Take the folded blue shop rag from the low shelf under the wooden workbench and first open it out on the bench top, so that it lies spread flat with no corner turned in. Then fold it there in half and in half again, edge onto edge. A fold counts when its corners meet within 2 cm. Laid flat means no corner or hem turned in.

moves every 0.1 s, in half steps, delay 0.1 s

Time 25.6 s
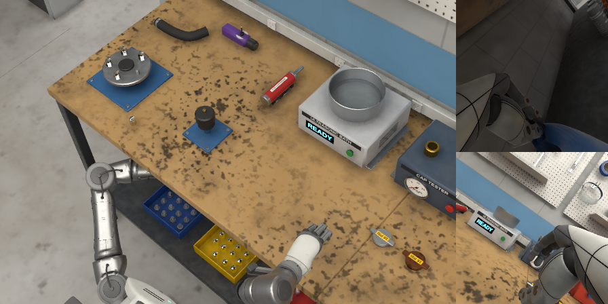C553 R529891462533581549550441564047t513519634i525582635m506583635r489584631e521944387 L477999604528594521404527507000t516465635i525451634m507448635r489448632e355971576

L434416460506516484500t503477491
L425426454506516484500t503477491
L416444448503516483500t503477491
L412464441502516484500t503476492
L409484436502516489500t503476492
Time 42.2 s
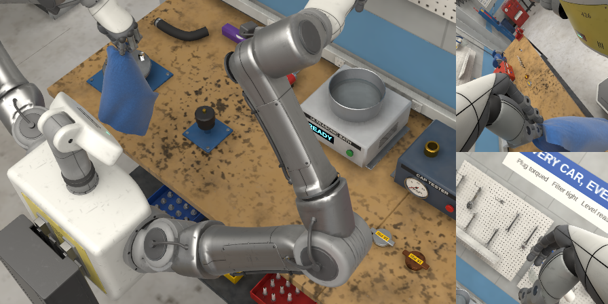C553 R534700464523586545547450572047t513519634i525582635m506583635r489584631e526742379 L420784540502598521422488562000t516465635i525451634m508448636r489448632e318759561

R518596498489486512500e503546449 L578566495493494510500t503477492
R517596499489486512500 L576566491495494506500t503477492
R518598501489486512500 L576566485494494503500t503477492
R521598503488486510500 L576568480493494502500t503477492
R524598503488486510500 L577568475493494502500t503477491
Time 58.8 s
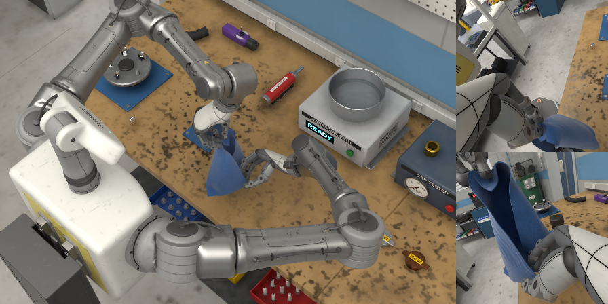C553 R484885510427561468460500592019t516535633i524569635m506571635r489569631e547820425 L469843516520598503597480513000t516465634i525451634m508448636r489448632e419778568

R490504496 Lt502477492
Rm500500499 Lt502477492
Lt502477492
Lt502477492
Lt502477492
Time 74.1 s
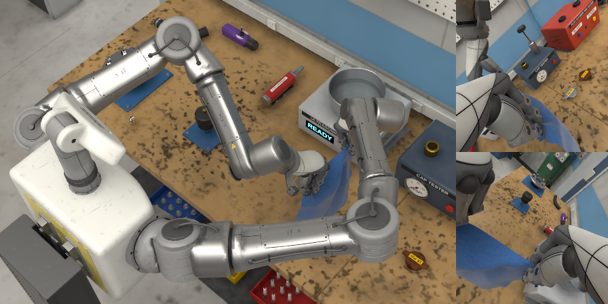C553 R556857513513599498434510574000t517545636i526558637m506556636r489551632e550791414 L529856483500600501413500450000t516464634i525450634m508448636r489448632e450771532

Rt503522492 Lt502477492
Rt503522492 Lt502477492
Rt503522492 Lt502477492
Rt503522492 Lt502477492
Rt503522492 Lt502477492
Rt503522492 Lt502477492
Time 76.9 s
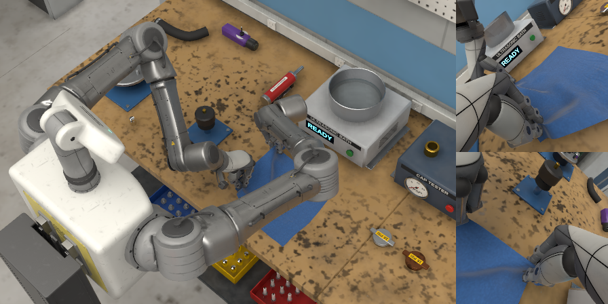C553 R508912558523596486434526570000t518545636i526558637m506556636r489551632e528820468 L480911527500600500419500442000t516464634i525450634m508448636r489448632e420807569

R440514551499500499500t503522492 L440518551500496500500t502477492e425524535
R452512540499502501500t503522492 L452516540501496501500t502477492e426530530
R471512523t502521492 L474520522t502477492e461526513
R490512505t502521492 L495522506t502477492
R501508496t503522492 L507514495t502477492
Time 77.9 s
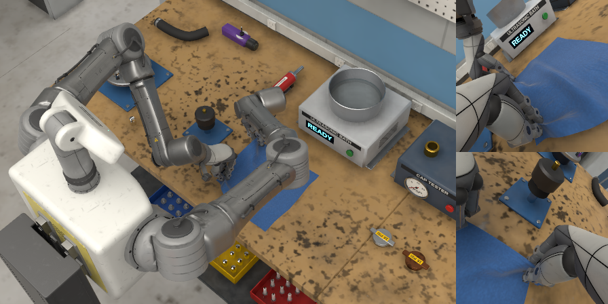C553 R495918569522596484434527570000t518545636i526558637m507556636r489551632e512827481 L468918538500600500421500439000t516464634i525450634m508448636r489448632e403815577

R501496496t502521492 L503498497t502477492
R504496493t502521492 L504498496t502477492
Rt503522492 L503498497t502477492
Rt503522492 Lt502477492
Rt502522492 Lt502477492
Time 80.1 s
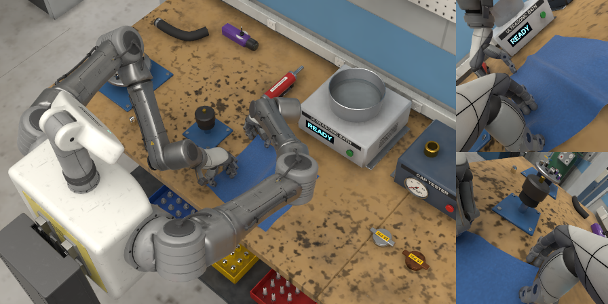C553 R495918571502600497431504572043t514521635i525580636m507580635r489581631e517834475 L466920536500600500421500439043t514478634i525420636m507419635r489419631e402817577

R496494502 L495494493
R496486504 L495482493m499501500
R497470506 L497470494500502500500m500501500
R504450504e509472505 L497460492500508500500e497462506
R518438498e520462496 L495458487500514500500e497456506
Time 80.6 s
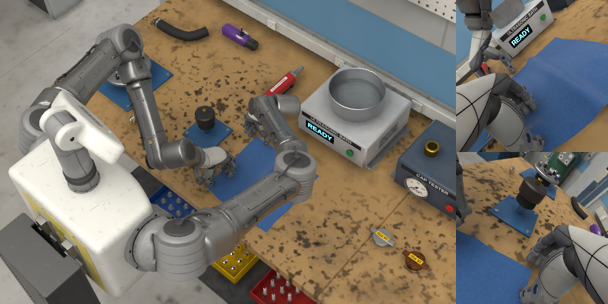C553 R494915573502600497431504572043t514521635i525580636m507580635r489581631e516833476 L465916535500600500420500439043t514479634i525420636m506420635r489419631e402815578

R539432478501500501500e537462480 L495462485500524500500e489464509
R555434461e551466460 L496468483500530500500e474478511
R567446445503498503500e554476447 L496472483500532500500e468488514
R568460437503496503500e550486443 L496472483500532500500
R557474444502496504500e537492447 L494472483500532500500
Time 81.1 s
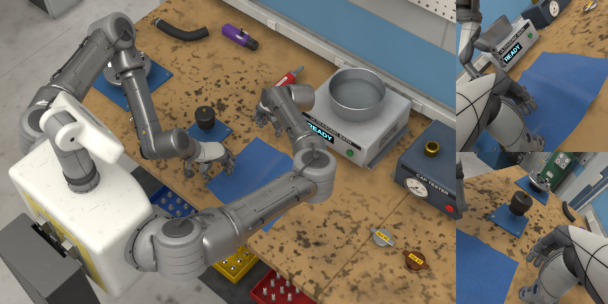C553 R505899567502600499430502572043t514521635i525580636m507580635r489581631e528822467 L463907532500600500409500459043t514479634i525420636m507420635r489419631e397808580

R541484459502496504500 L494472483500532500500
R519492479 L495472485500532500500
R504496493 L494472486499532501500
L494478489499526501500
L495484490500518500500
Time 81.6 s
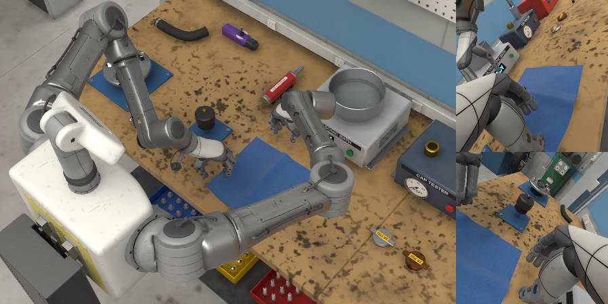C553 R515895558500600501428499570043t514521635i525580636m507580635r489581631e535821458 L462900528500600501401500488043t514479634i525420636m507420635r489419631e393799582

hold
L500496497
hold
hold
hold
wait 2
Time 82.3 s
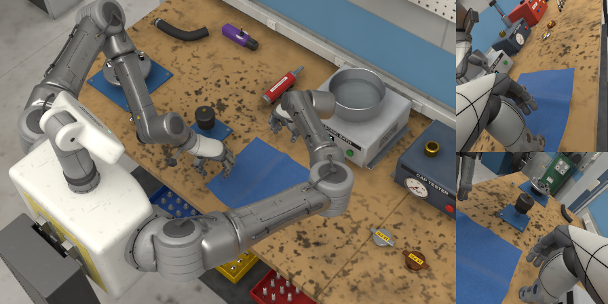C553 R515896558500600500429499570043t514521635i525580636m507580635r489581631e535821458 L462898527500600501400500495043t514479634i525420636m507420635r489419631e393796582

R497498497
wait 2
R497504497t500501500i500499500m500499500r500499500 L504504493500508500500i500499500m500499500r500499500
R496512496500498500500t500498500i500502500m500502500r500503500 L512510487500518500500t500502500i500497500m500497500r500498500
R495520493 L519516482500528500500r500498500e524500495
R495524490500498500500 L525520479500534500500
R494526489500496500500 L526522478500536500500
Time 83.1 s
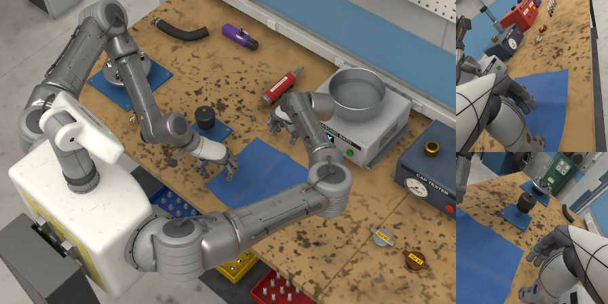C553 R514898558500600500428500569045t514520635i525581636m507582635r489583631e534823458 L464900525500600501400500508046t514480634i525418636m507418635r489418631e395796581

R492528488 L524524476497536500500
R492526490499498499500 L525524479497536500500
R492526490500496497500 L526522478500536500500
R494526489 L526522478500536500500
R494526489500498500500 L523522478499536499500
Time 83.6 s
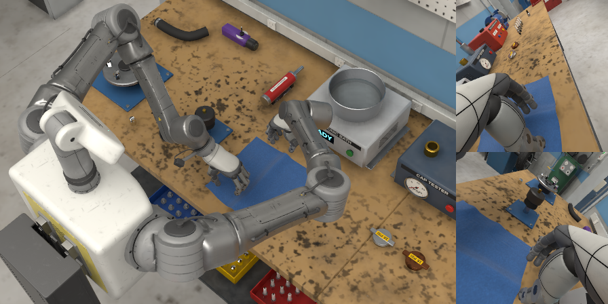C553 R513906556500600500426500567047t513519634i525582636m507582635r489583631e533827458 L472907519500600500409500541047t513481634i525417636m507417635r489417631e404800578

R495526490500496500500 L523524478499536499500
R494530492e486520512 L520526481500532500500
R494540495e482522514 L514536488500520500500
R496544496 L505544494
R497534497 L500536497
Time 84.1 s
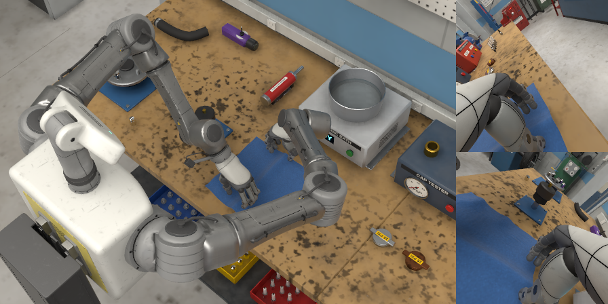C553 R512915554500600500424500565047t513519634i525582636m507582635r489584631e531832459 L477915515500600500424500565047t513481634i525417636m507417635r489417631e412806574

R497518497 L499520499
R498506496
L497506500
R500506497t500500499i500501500m500501500
hold
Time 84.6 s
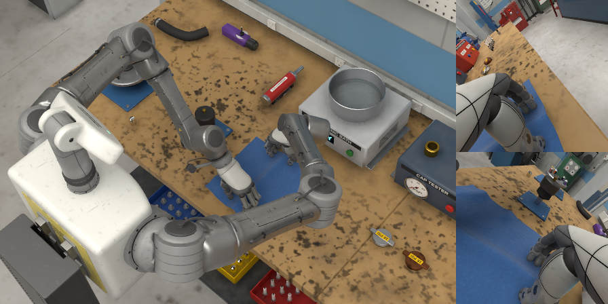C553 R511920554500600500424500565047t513519634i525582636m507582635r489584631e529835459 L478920514500600499424501565047t513481634i524418635m507417635r489417631e411812574

Rt501503500i500498500m500499500r500498500 Lt500498500i500501500m500501500r500502500
Rt501505500i500495500m500496500r500495500 Lt501495500i500505500m500505500r500505500
Lr500505500
Rt501504500i500495500m500496500r500495500 Lt501495500m500505500r500505500
Rt501504500i500495500m500496500r500495500 Lt501496500i500504500m500505500r500505500
Ri500495500m500496500r500495500 Lt501496500i500504500r500505500
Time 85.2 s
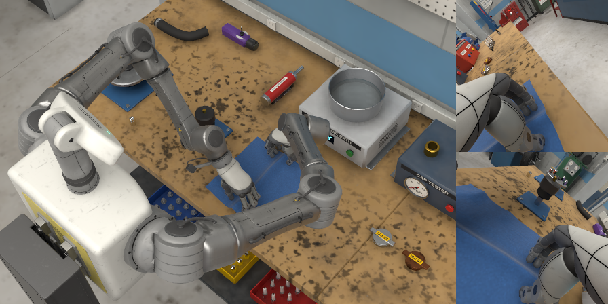C553 R511920554500600500424500565039t514522634i525578635m507578635r489578631e529835459 L478920514500600499424501565039t514477634i525421635m507422635r489422631e411812574

Rt501504500i500495500m500496500r500495500 Lt501496500i500504500m500505500r500505500
Ri500495500m500496500r500495500 Lt501496500i500504500m500505500r500505500
Rt501504500i500495500m500496500r500495500 Lt501496500i500504500r500505500
Ri500495500m500496500r500495500 Lt501496500i500504500m500505500r500505500
Rt501504500i500496500m500496500r500495500 Lt501496500i500504500m500505500r500505500
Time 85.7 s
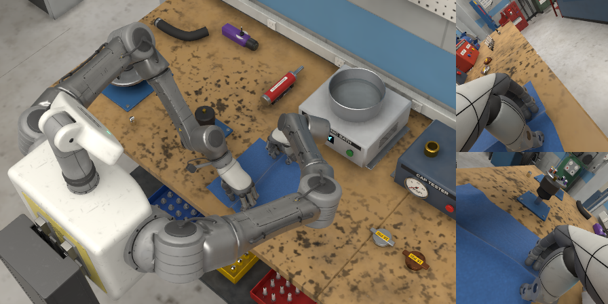C553 R511920554500600500424500565028t515527634i525570635m507571635r489569631e529835459 L478920514500600499424500565028t515473634i525428635m507430635r489431631e412811574

Rt501504500i500496500m500496500r500495500 Lt501496500m500505500r500505500
Ri500496500m500496500r500495500 Lt501495500i500503500m500505500r500505500
Rt501504500i500496500m500496500r500495500 Lt501495500i500503500m500505500r500505500
Rt501504500i500496500m500496500r500495500 Lt501495500i500503500m500505500r500506500
Rt501504500i500496500m500496500r500495500 Lt501495500i500503501m500505500r500506500
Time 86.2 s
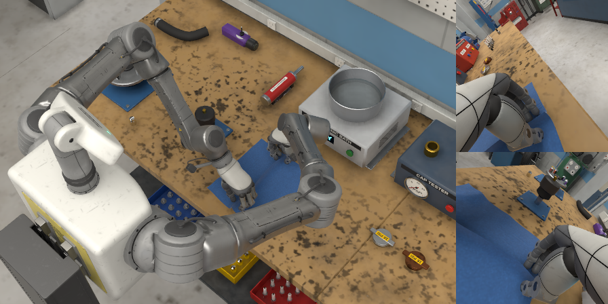C553 R511920554500600500424500565018t515530634i525564635m507565635r489562631e529835460 L478920514500600500424500565017t515468634i525432635m507437635r489438632e412811574

Rt501504500i500496500m500496500r500495500 Lt501495500i500503501m500505500r500506500
Rt501504500i500496500m500496500r500495500 Lt501495500i500503500m500505500r500506500
Rt501504500i500496500m500496500r500495500 Lt501495500i500505500m500505500r500505500
Rt501504500i500496500m500496500r500495500 Lt501494500m500506500
Rt501504500i500496500m500496500 Lt501493499i500504500m500501499
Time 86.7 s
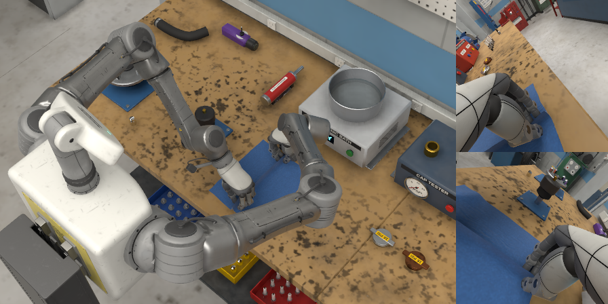C553 R512920554501600500424501565007t516535634i525558635m507559635r489555632e529835460 L478920514500600500424500565007t516464635i524438635m507443636r489447632e412811574

Rt501505500i500495500m500496500 Lt500498499i500505500
Rt501506500i500495499m500495500 Li500505500
Rt500502500m500495500 Li500505500
Rt501507499i499497499m500499500 Li500505499
Rt501512496i498494498m500498498 Lt501494499i500502499
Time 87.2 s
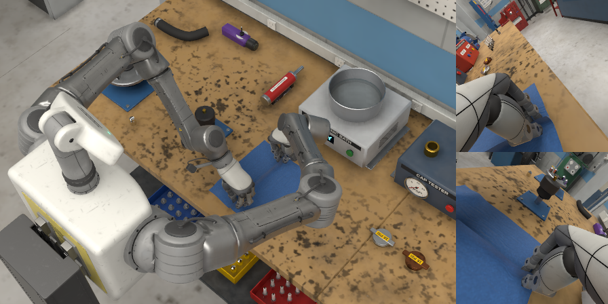C553 R512919554501600500424501565000t516538635i526553635m507553636r489551631e529835460 L478920514500600500424500565002t516463635i525445636m507444635r489448632e412811574

Rt502514496i498493498m499498498 Lt501490497i499503498m500502499
Rt501514496i498493497m499497498 Lt501486496i498505497m499503499
Rt501513496 Lt501487496
Rt501514496 Lt501488496
Rt501514496i498494498m500497499 Lt501488496i499506498m500502499
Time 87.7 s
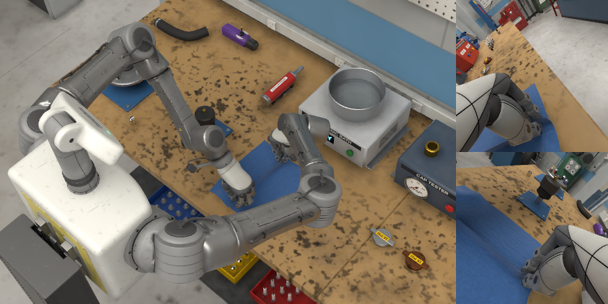C553 R511920554501600500424501565000t517539635i525552635m506553635r489551631e529835460 L478920514500600500424500565000t517461634i524445635m506444635r489448632e412811574

Rt501514496 Lt501488496
Rt501514496 Lt501488496
Rt501514496 Lt501488496
R497504497t502516495i498492497m500496498 L496502499t501486496i499506498
R497488497t502519494i497490496m500495498 L494488500t502482494i498508496m500503498
R496468499t502520493 L494466503t502481494
R496436502503500503500t502520493i496489495m499494497 L494436503501500501500t502482493i498509496m500504498
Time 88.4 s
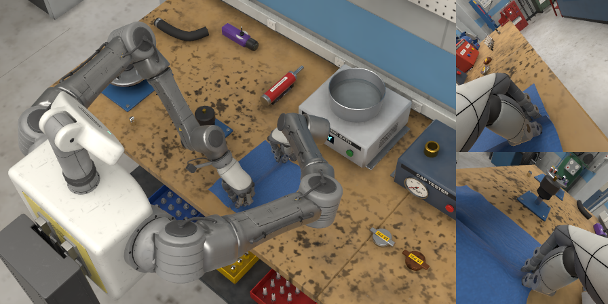C553 R511919554501600500424501565000t517540635i526553635m507553635r489551631e529835459 L478919514500600500424500565000t517461634i525446635m506444634r489448632e412810574

R492412503506500505500t502520493e521458492 L490412502504500504500t502482494
R487396505509500511500t502520493e522456491 L487398505509500511500t502483494
R485396508512500514500t502519493e518470489 L485398508512500516500t502482494
R486412509513500515500t502519493e512484490 L486414509512500516500t502482493
R488436508511500515500t502519493e505494494 L489436509512500514500t502482493
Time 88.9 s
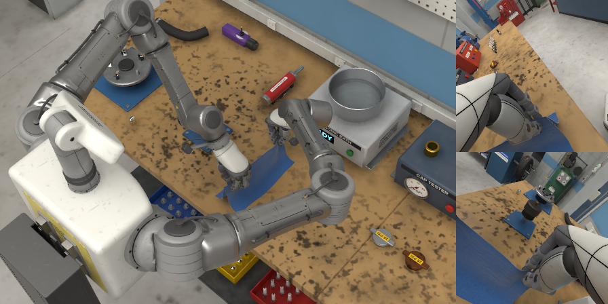C553 R509897556494600506425492565000t517541635i524554636m506553635r489551631e536824455 L475897517494600505425492565000t517460634i525445635m507444634r489448632e416781571

R492464506508500510500t502519493 L492466506508500510500t502482493
Rt502519493 Lt502482494
Rt502519493 L497498500501500501500t502482494
Rt502519493 Lt502482494
Rt502519493 Lt502482493
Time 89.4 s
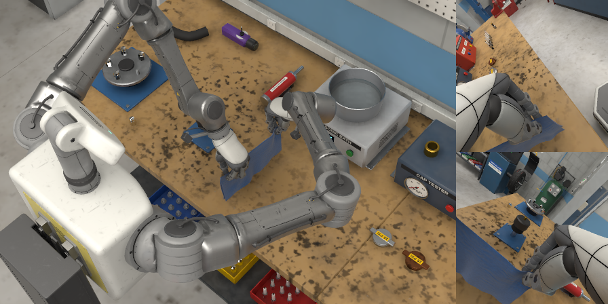C553 R507888558487599512426483564000t517541635i524554636m506553635r489551631e537823453 L473888518487599511425483564000t517460634i525445635m507444635r489448632e420766564

Rt502519493 Lt502482493
Rt502519493 Lt502482493
Rt502519493 Lt502482493
Rt502519493 L496500499t502482493
Rt502519493 Lt502482493
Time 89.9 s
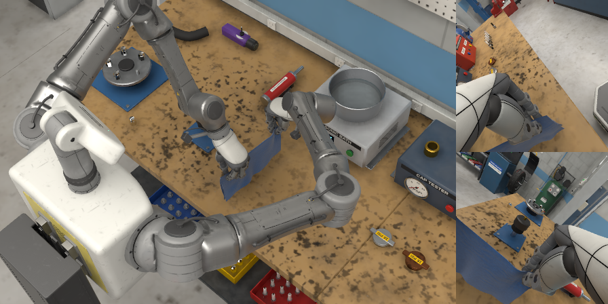C553 R507888558487599512426483565000t517541635i524554636m506553635r489551631e537823453 L473888518487598511426483564000t517460634i525445635m507444634r489448632e420766564

Rt502519493 Lt502482493
Rt502519493 Lt502482493
Rt502519493 Lt502482493
Rt502519493 Lt502482494
Rt502519493 Lt502482494
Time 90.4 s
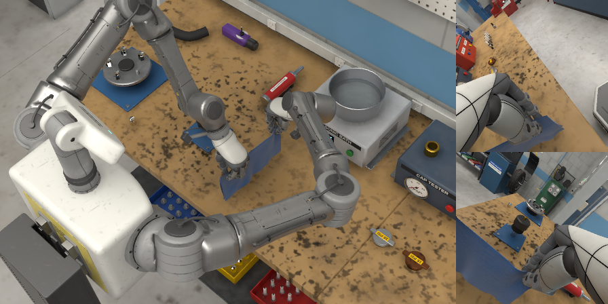C553 R507888558487599511426483564000t517541635i524554636m506553635r489551631e537823453 L473888518487598511426483564000t517460634i525445635m507444634r489448632e420766564

Rt502519493 Lt502482494
Rt502519493 Lt502482493
Rt502519493 Lt502482493
R508510488503500503500t502519493 L508510488503500503500t502482493
R522524476505500507500t502519493 L522526476505500507500t502482493
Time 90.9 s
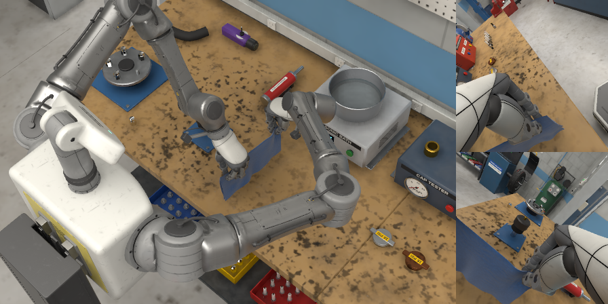C553 R507888558487599511426483565000t517541635i524554636m506553635r489551631e537823453 L473888518487598511426483564000t517460634i525445635m507444635r489448632e420766564

R539542463506500508500t502519493 L539544463506500508500t502482493
R553558454507500507500t502519493 L552556452507500507500t502482493
R559566448t502519493e497546468 L557564446t502482494
R557566446503498503500t502519493e495538476 L557566446504500501500t502482494
R554562449t502519493 L554564447t502482493
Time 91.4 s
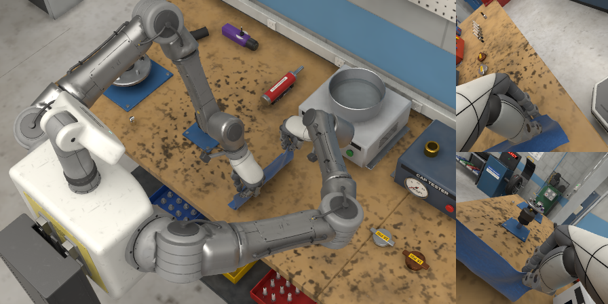C553 R518901548482597516427475564000t517541635i524554636m506553635r489551631e538833443 L484901509481597516427475563000t517460634i525445635m507444634r489448632e438774551

R557558449500500500500t502519493 L557560444t502482493
R559550448t502519493 L558552445t502482493
R560540446t502519493 L558542445t502482494
R549526455t502519493 L549528453t502482494
R531514469t502519493 L534516466t502482494
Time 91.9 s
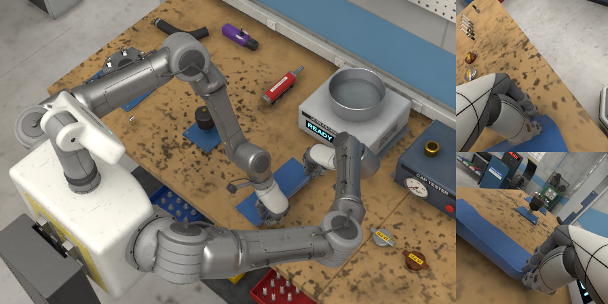C553 R534916534480597517427474563000t517541635i524554636m506553635r489551631e537842436 L500916495480596517427474563000t517460634i525445635m507444635r489447632e453789534

R515504484t502519493e499498507 L515506481t502482493
Rt502519493e499494513 Lt502482493
Rt502519493 Lt502482493
Rt502519493 L497498500t502482494
Rt502519493 Lt502482494
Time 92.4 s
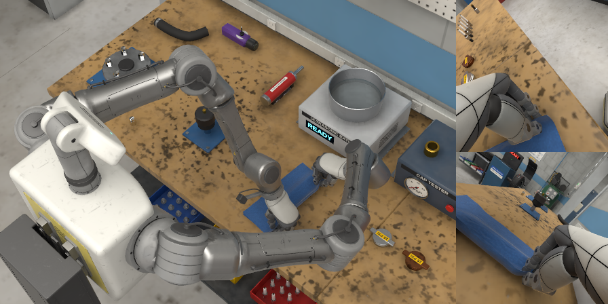C553 R539918530481597517427474563000t517541635i524554636m506553635r489551631e537842435 L505918491481597517427474563000t517460634i525445635m507444635r489447632e456792529

Rt502519493 Lt502482494
Rt501513495i499493497m501500499r500505501 Lt501488496i499505498m500500499r500497500
Rt499496499i501510501m501513500r499519502 Lt498504499i500489501m500487501r500483501
Rt497480500i501526501m501525501r500532502 Lt497520500i500479501m500481501r500472500
Rt496475500m500528500r500523499 Lt496524500i500477500m500477500r500470500
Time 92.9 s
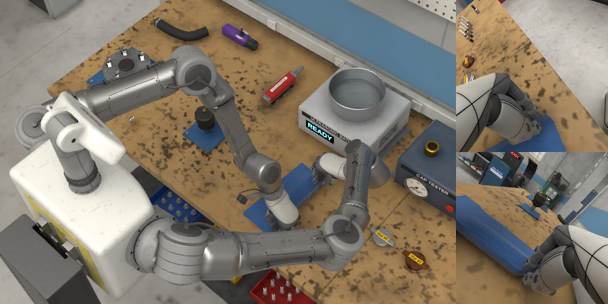C553 R539918530481597517427474563000t517541634i525556636m506556635r489558633e538842435 L505918490481597517427474563001t517459634i525443636m507440635r489442633e456792529

Ri499517499 Li500481499m500483500r500484498
Ri499509498m500509499r500506498 Li500488499m500490500r500494498
R497500497t499493500i500505499 Li500491500
Rt499494500m500501500 Li500493500m500498500
Rt499494500 Lm500498500
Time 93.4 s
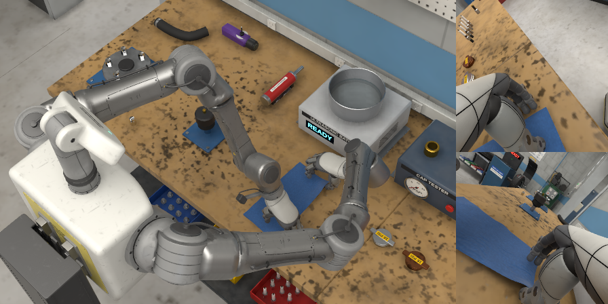C553 R539918530481597517427475563048t513519634i525583635m507584635r489584631e538841435 L505918490481597517427475563049t513483634i525417635m507416635r488415631e456792529

Rt499494500 Li500495500m500499500
hold
R499500499499500499500 L499500499499500499500
R500500497496500496500t499494501 L499500499496500496500
R500500497494500495500 L499500499494500495500i501497501
R500498497494500492500 L499500499493500493500
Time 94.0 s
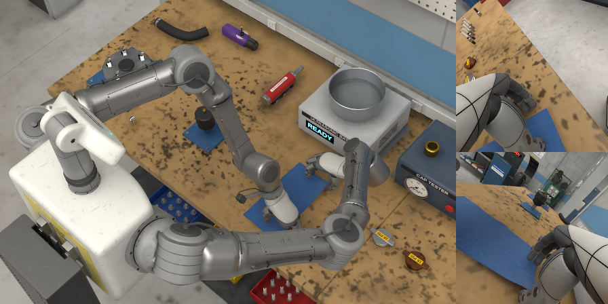C553 R540918530483597515426477564052t513516634i525584635m507585635r489585631e538841435 L505918490483597515427477564052t513483634i525414635m507415635r488415631e455793531

R500498494494500492500 L500498497494500492500
R500496494495500493500t500498500 L501496496495500493500i500500501
R503494494494500492500t500502500 L501494496495500493500i500502500
R501484496492500490500t501504500 L500486497492500490500i499503499
R496472499491500489500 L497474500490498488500i500503499
